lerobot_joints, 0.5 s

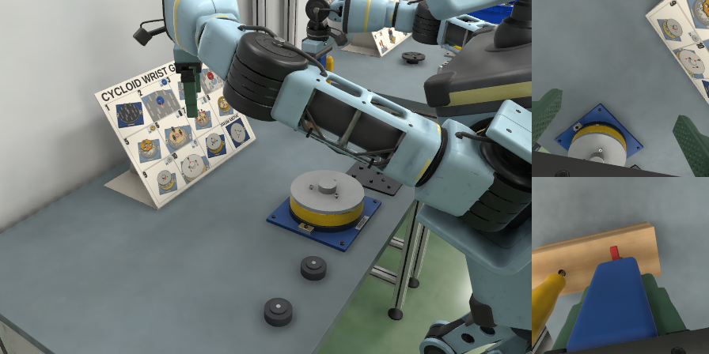R joints 115 37 -92 52 -88 92 13, 637 -383 156, 1 -1 -100, -2 100 -1, 42. L joints 133 19 -100 54 -72 99 71, 618 188 301, 0 0 -100, 60 -80 0, 110. Torso joints 449. Base. Camera 12 855 688, 46 -70 -54, -84 -54 0
{"right_j1.pos": 115.4, "right_j2.pos": 37.5, "right_j3.pos": -92.5, "right_j4.pos": 52.2, "right_j5.pos": -87.9, "right_j6.pos": 91.6, "right_j7.pos": 13.4, "right_grip.pos": 38, "left_j1.pos": 133.1, "left_j2.pos": 19.4, "left_j3.pos": -100.3, "left_j4.pos": 53.9, "left_j5.pos": -71.7, "left_j6.pos": 99.4, "left_j7.pos": 71.0, "left_grip.pos": 100, "t1.pos": 448.9, "forward.pos": 0.0, "left.pos": 0.0, "turn_left.pos": 0.0}

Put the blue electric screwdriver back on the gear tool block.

{"right_j1.pos": 115.0, "right_j2.pos": 37.3, "right_j3.pos": -92.5, "right_j4.pos": 52.1, "right_j5.pos": -88.0, "right_j6.pos": 91.2, "right_j7.pos": 13.4, "right_grip.pos": 29, "left_j1.pos": 133.0, "left_j2.pos": 19.3, "left_j3.pos": -100.3, "left_j4.pos": 53.7, "left_j5.pos": -71.7, "left_j6.pos": 99.5, "left_j7.pos": 70.9, "left_grip.pos": 100, "t1.pos": 448.9, "forward.pos": -0.2, "left.pos": -0.1, "turn_left.pos": 0.0}
